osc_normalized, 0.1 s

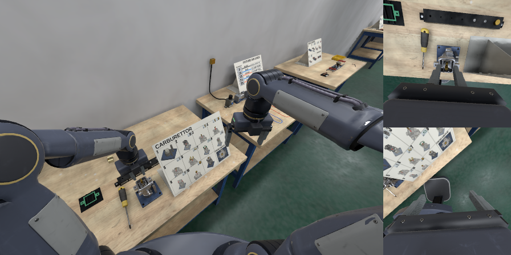R 392 -214 369, 0 0 -100, 0 -100 0, 110. L 390 205 183, 0 0 -100, 55 -84 0, 30. Base. Camera 55 -5 771, 72 -4 -69, -6 -100 0

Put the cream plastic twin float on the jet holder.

[0.000, 0.000, 0.000, 0.000, 0.000, 0.000, -1.00, 0.011, 0.000, -0.001, 0.000, 0.000, 0.000, 0.45, 0.000, 0.000, 0.000]
